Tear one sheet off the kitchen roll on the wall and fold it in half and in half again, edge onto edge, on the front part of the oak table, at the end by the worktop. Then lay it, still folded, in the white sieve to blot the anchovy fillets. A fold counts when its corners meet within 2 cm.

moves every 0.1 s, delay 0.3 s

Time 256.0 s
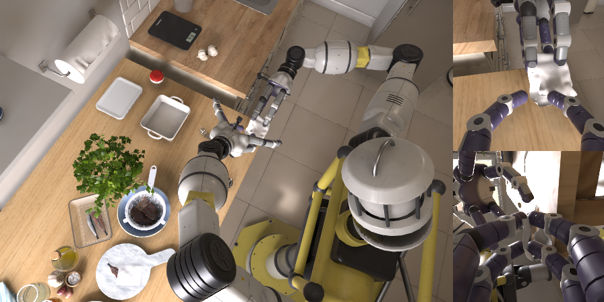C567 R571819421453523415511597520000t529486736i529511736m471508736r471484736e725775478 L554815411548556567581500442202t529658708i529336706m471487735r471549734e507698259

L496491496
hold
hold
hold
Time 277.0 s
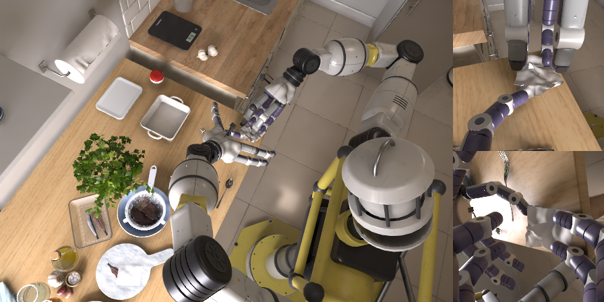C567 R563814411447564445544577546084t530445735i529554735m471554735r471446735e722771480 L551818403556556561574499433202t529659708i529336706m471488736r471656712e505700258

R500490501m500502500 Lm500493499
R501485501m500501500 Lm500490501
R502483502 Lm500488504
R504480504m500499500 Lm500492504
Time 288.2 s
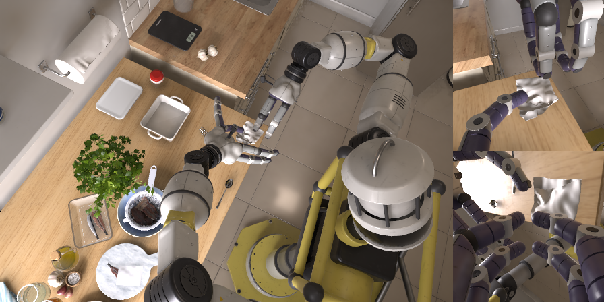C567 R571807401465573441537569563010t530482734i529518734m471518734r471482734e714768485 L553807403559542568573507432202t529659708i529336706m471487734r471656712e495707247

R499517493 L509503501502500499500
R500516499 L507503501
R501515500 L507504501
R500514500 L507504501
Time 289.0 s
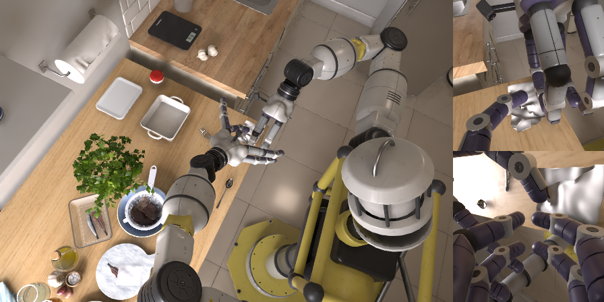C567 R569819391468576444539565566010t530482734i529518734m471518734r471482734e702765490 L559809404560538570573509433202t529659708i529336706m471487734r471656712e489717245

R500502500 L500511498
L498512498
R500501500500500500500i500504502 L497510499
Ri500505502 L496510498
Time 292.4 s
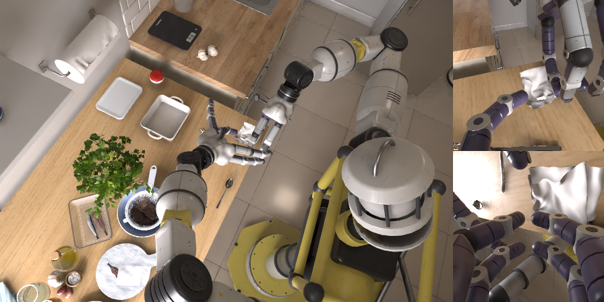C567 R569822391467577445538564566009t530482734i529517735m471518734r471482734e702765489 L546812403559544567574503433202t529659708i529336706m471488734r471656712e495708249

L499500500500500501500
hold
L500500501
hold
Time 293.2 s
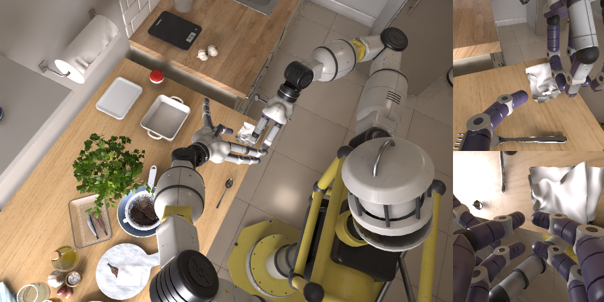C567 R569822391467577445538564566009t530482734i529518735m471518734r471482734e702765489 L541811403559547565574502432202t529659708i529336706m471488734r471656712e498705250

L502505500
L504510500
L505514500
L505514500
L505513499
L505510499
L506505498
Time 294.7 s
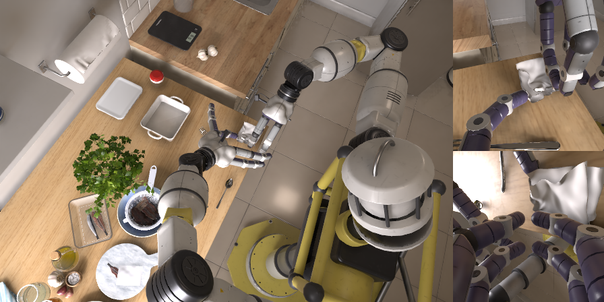C567 R569822391467577445538564566010t530482734i529518735m471518734r471482734e702765489 L548819402559547566574502432202t529659708i529336706m471487734r471656712e495710251

hold
L498500501
L495499502
L492498503
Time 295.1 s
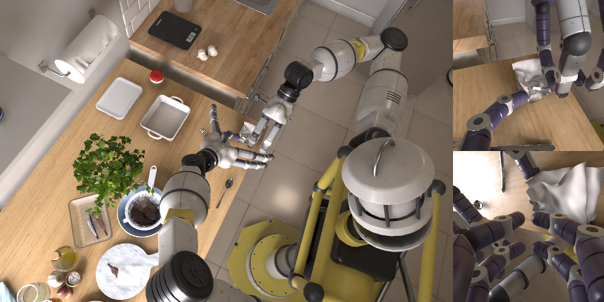C567 R569822391467577445538564566010t530482734i529518735m471518734r471482734e702765489 L550819401559547566574502433202t529659708i529336706m471487734r471656712e495710250

L489497503
L488493503
L488490503
L489488503
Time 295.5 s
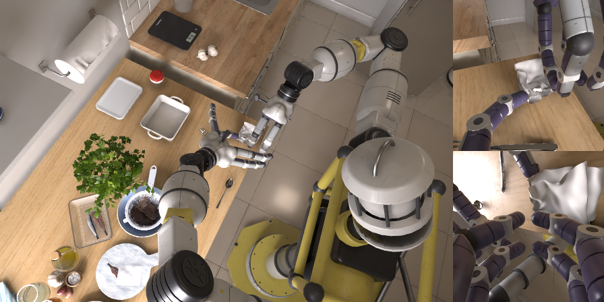C567 R569822391467577445538564566010t530482734i529518735m471518734r471482734e702765489 L548818401559547565574502432202t529659708i529336706m471487734r471656712e495709251

L492488502
L496492501
hold
hold
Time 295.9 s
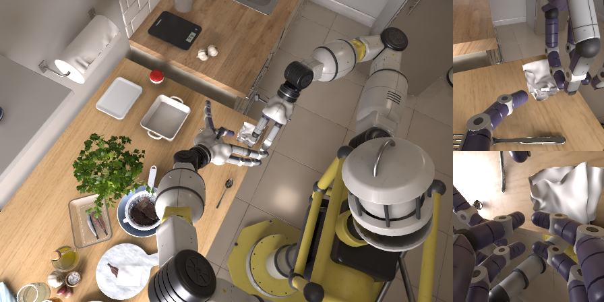C567 R569822391467577445538564566010t530482734i529518735m471518734r471482734e702765489 L543815402559547565574501432202t529659708i529336706m471487734r471656712e497707251

hold
R500495501
R500488501
R500482503
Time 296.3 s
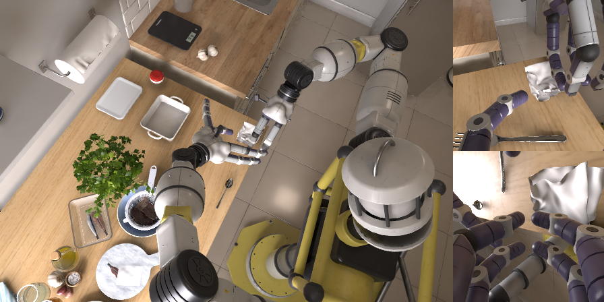C567 R569822391467577445538564566010t530482734i529518735m471518734r471482734e702765489 L542812403559547565574501432202t529659708i529336706m471487734r471656712e497705251

R501479506498500500500i500497499
R504480515496500502500i500492497
R506483525494500504500i500491497e529511488 Le500500500
R507486532492499505500e534514485
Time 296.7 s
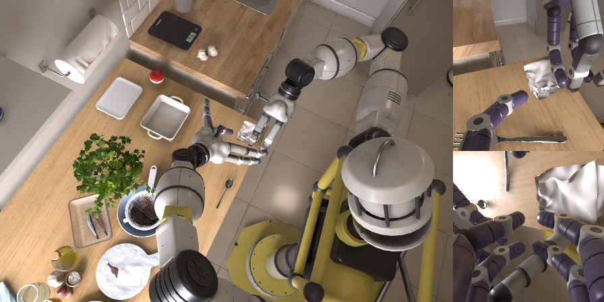C567 R569817392467577445539564566019t530482734i529527737m471518734r471482734e702764489 L542812403559547565574502432202t529659708i529336706m471487734r471656712e497706250

R508488536490499505500e534514483
R510495538490499505500i500499500e530511483
R511501538490498505500e525510485
R512506537490497505500e521510487
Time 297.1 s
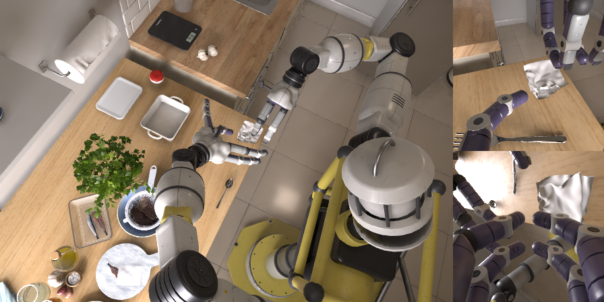C567 R571809401463571439535571561011t530482734i529519734m471518734r471482734e713768485 L542812403559547566574502432202t529659708i529336706m471487734r471656712e497706250

R512509537490497506500e516507489
R512511536490497505500e510505493
R512511535490497504500e506505496
R509509529493497504500e501503499
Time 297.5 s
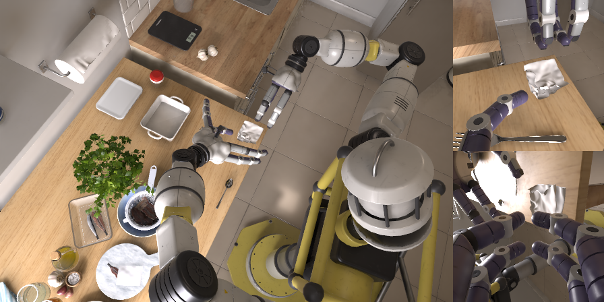C567 R575807417460557428527582550010t530482734i529518734m471518734r471482734e725773479 L542812403559547566574502433202t529659708i529336706m471487734r471656712e497706250

R506507519495498503500e498500501 L500500500
R503504510e498500501
R501502503500499499500
R500500500
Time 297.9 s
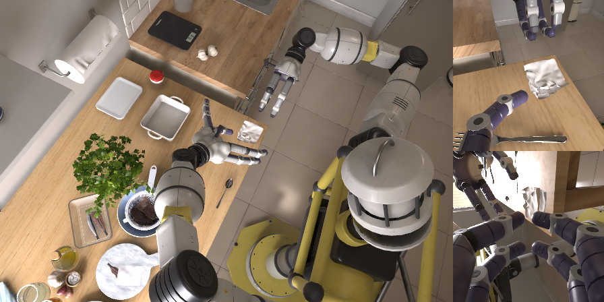C567 R579811431460542419518591538010t530482734i529518734m471518734r471482734e729775476 L542812403559547566574502432202t529659708i529336706m471487734r471656712e497706250

hold
Lr500491506
Lr500485510
Lr500484510
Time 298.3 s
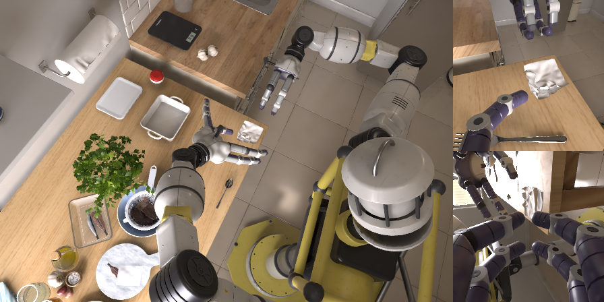C567 R580812433461540417517592536010t530482734i529518734m471518734r471482734e728775477 L542812403559547565574502432202t529659708i529336706m471487734r471656712e497706250

Lr500484509
Lr500484509
Lr500483508
Lr500483507
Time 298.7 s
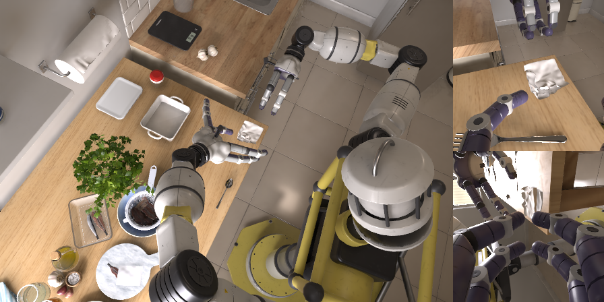C567 R580812433461541417517591537010t530482734i529518734m471518734r471482734e728775477 L542812403559547565574502432202t529659708i529336706m471487734r471643721e497706250

Lr500483507
Lr500483506
Lr500482505
Lr500482505
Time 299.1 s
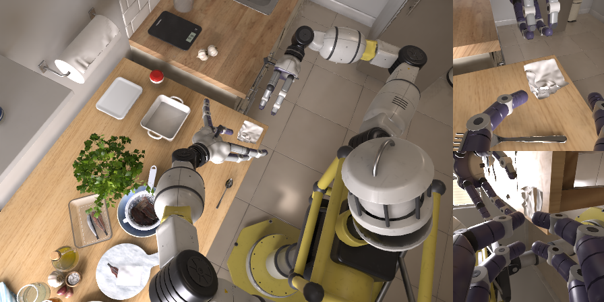C567 R580812433461541417517591537010t530482734i529518734m471518734r471482734e728775477 L542812403559547565574502432202t529658708i529336706m471487734r471622731e497706250

Lr500482504
Lr500482503
Lr500482502
Lr500482502
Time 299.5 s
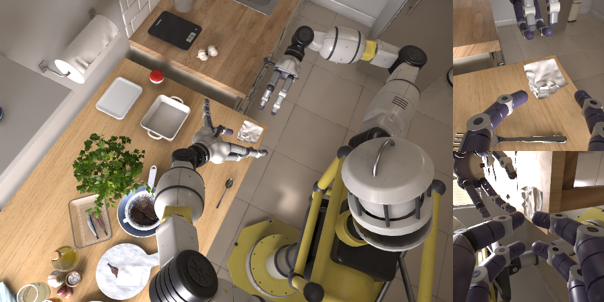C567 R580812433461541417517591537010t530482734i529518734m471518734r471482734e728775477 L542812403559547565574502432202t529658708i529336706m471487734r471602738e497706250

Lr500482501
Lr500482500
L500500499r500482499
Lr500482499
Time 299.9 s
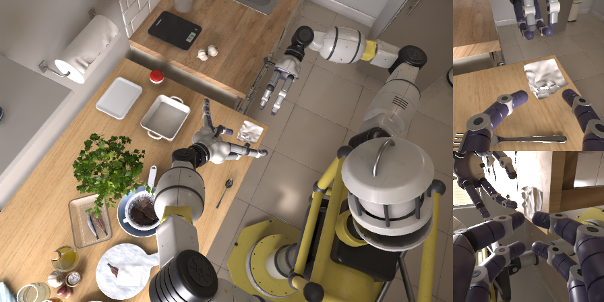C567 R580812433461541417517591537010t530482734i529518734m471518734r471482734e728775477 L542812403559547565574502432202t529658708i529336706m471487734r471576742e497706250

Lr500483498
Lr500487498
R500500502t500487500i500513500m500512500r500487500 L501499500500499500500r500491497
R501499506498500501500t500479500i500521500m500521500r500479500 L502498498500498500500r500493497
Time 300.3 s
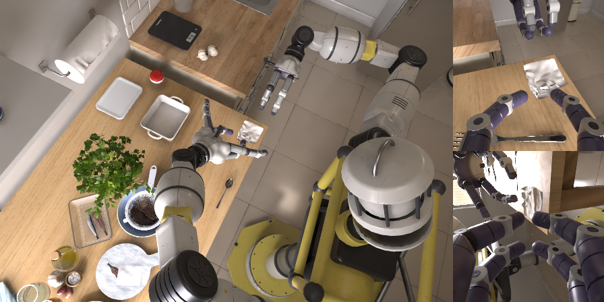C567 R580812433461541417517591537010t530482734i529518734m471518734r471482734e728775477 L542812402559547565574502432202t529658708i529336706m471487734r471556742e497706250

R502498509497500502500m500518500 L503497496499497500500r500494497
R502499510497500501500 L504497496499496500500r500494497
R502498510497500501500 L505497496499496500500r500495497
R501499508498500501500 L504497495499496501500
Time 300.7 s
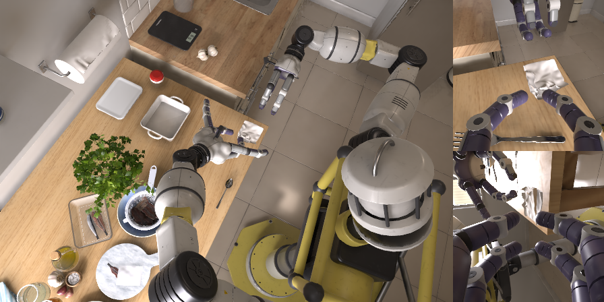C567 R580811435460539417517592536034t530469734i529529734m471529734r471471734e728775477 L542812402558547566575502433202t529658708i529336706m471487734r471538738e497705249

R501499507503496510500 L504496495499496501500
R501499503512489526500e498510500 L505496496499496500500
R500500500519485538500 L505497496499496500500
R499500500522483541500 L506498495499495500500
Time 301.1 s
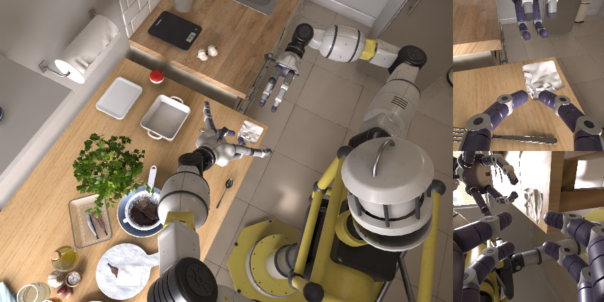C567 R581811439459535416515594532051t530461734i529539734m471539734r471461734e728775477 L544810401554548569579501438202t529658708i529336706m471487734r471532735e497702246

R500500500522483540500e500510499 L506498495499494500500
R500500500521483541500 L506498496499494500500
R500501500521483541500e499515498 L506499496500494500500
R500500500521483541500 L508499496500494500500
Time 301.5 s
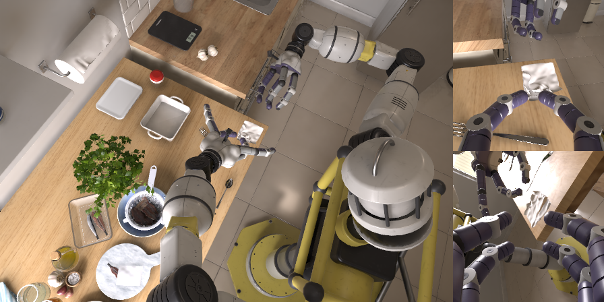C567 R581810439459534415462578550052t530461734i529539734m471539734r471461734e728779476 L546809399548550572583501444202t529658708i529336706m471487734r471531735e497700241

R499499500522483542500e498516498 L507500496500493499500
R500500500521483541500 L507499497500493499500
R500500500521483542500e498518497 L507500496500493500500
R500500500522483541500 L508500496501493500500
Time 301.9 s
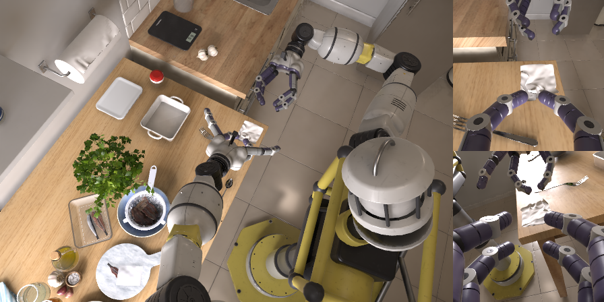C567 R581810439459534415415519548052t530461734i529539734m471539734r471461734e728785476 L548809398540550576588501453202t529658708i529336706m471487734r471531735e493703236

R500500500522483541500e496521497 L508500496501493499500
R500501500522483542500 L507501496500492499500
R500501501522482543500e494525496 L507500497501492499500
R500500500522482543500 L509500497501493499500
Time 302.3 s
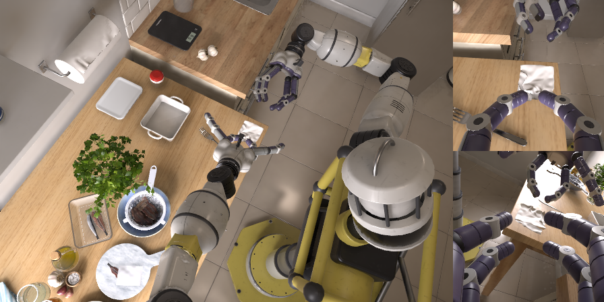C567 R581810440459534415416449520052t530461734i529539734m471539734r471461734e727793474 L551808396531551581593501464202t529658708i529336706m471487734r471531735e486714230

R499500500519485536500e493522496 L506500497501493500500
R500500500511492520500 L506500498501494500500
L506500498501495499500
R500500499500500499500 L505500498501495499500
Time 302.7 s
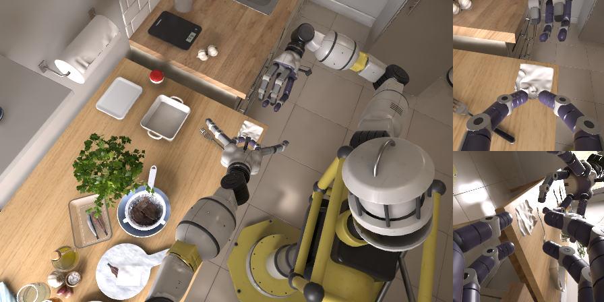C567 R581811440459534415466408479052t530461734i529539734m471539734r471461734e725804472 L554808395521551584597500476202t529658708i529336706m471487734r471531735e480729228

L505501498500496500500
L504500500500498500500
hold
hold
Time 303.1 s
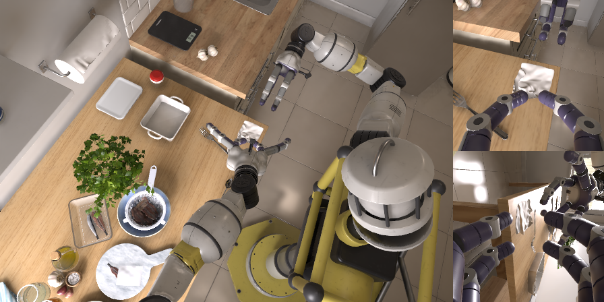C567 R581811439459534415486406469052t530461734i529539734m471539734r471461734e724807471 L556808394513550585599500485202t529658708i529336706m471487734r471531735e478738229

hold
L497501506501501497500
L493502513501502495500
L490503517500503493500
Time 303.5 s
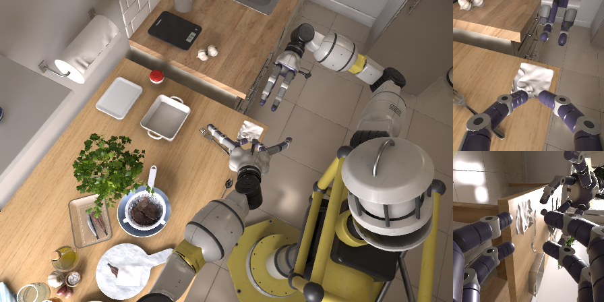C567 R581811439460535415485406469052t530461734i529539734m471539734r471461734e724807472 L556808394511550586599500487202t529658708i529336706m471487734r471531735e478739230

L491503518500504493500
L492504517501504493500
L493506513501503494500
L496508507
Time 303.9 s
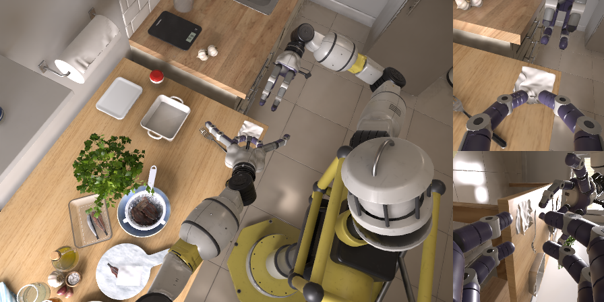C567 R581811439460535415485406469052t530461734i529539734m471539734r471461734e724807472 L554809398517549586599494484202t529658708i529336706m471487734r471531735e477741230

L499509502
L500510500
L500510500
L500508500
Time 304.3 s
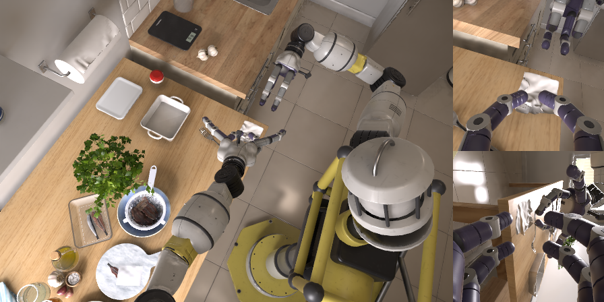C567 R581811439460535415485406469052t530461734i529539734m471539734r471461734e723807472 L552812404525547585597486480202t529658708i529336706m471487734r471531735e478741232

L500506500
L500504500
L500500500
L500492500e502487500
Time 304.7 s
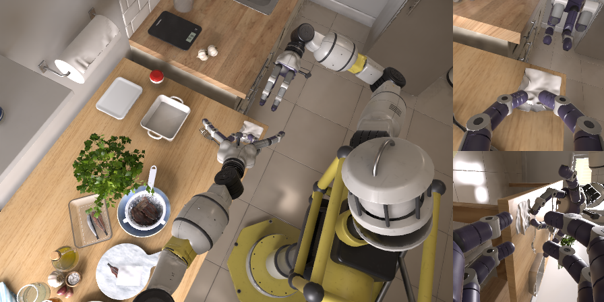C567 R581811439459535415485406469052t530461734i529539734m471539734r471461734e724807472 L552816404524547585597486480202t529658708i529336706m471487734r471531735e477747232

L501486498
L504486492499499503500
L507488486499497506500
L509492482500497507500
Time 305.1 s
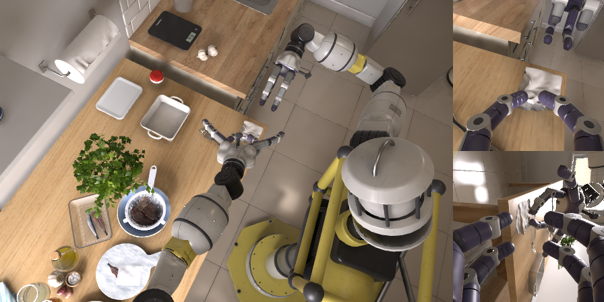C567 R581811439459535415485406469052t530461734i529539734m471539734r471461734e724807472 L552816404524546585597486480202t529658708i529336706m471487734r471531735e477747232

L510495482500497507500
L509496483500497506500
L508497486499497505500
L505499492
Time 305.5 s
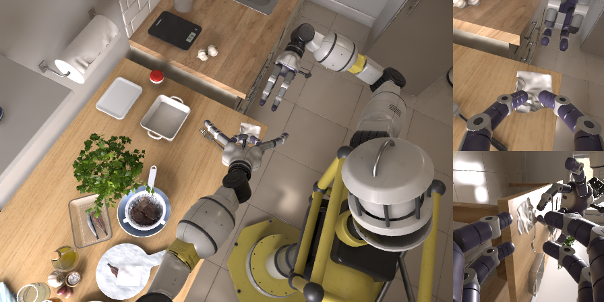C567 R581811439459534415485406469052t530461734i529539734m471539734r471461734e724807472 L554810399518548586598493483202t529658708i529336706m471487734r471531735e477742230

hold
hold
hold
R500503501 L504503503500496500500e501507510
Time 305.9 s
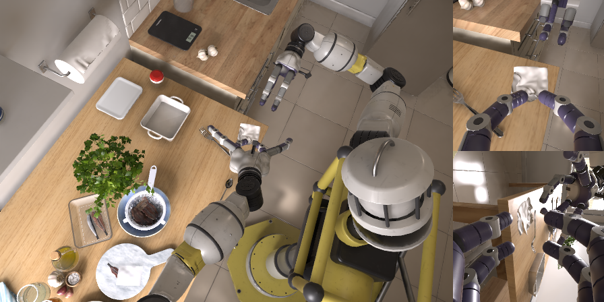C567 R581811439459534415485406469052t530461734i529539734m471539734r471461734e724807472 L557809393511550586599500487202t529658708i529336706m471487734r471531735e477742229

R499507501499500500500 L507507505500490500500e504517524
R499510502 L511511508500487501500
R499511502 L510513509500486501500
R498511501500500501500 L508515508501490500500
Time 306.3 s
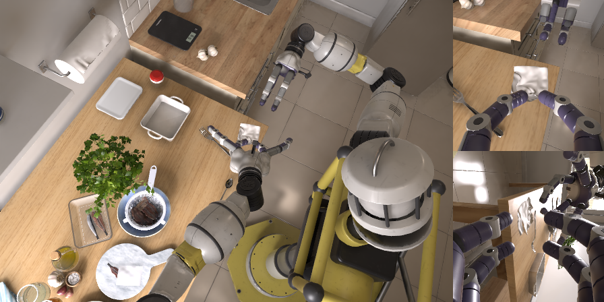C567 R581811439460535415485406469052t530461734i529539734m471539734r471461734e724807472 L557809393510550586599500489202t529658708i529336706m471487734r471531735e477743231

R498511501 L506516506501495500500
R498511501499501500500 L502514503
R499511501 L501510502
R499512501e500505498 L503505505500502500500
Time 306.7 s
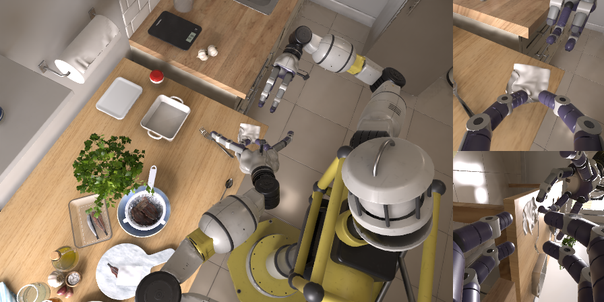C567 R580815440460533415486406470052t530461734i529539734m471539734r471461734e723807472 L560814397495550586600500506202t529658708i529336706m471487734r471531735e480753245

R498512501500500500500 L504502510500504500500
R498511502 L505502514500506500500e502493503
R499509502 L506502515500506500500e502492504
R499509501500500500500 L506502516500507500500e502494504
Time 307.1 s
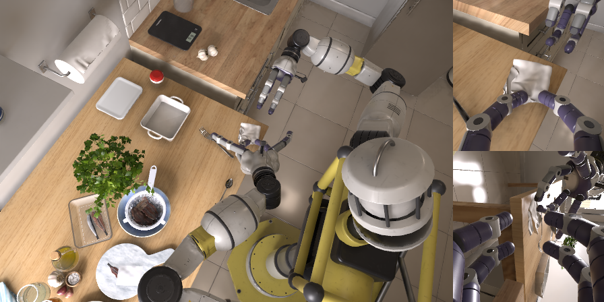C567 R580820440459532414486405471052t530461734i529539734m471539734r471461734e723808471 L561818399494550587600500507202t529658708i529336706m471487734r471531734e480757247

R499507501 L506501516500507500500e502494504
L505502516500507500500e503497506
R500502500500501500500 L506502515500506499500e503497506
L505501514500505499500r500501501e503496506
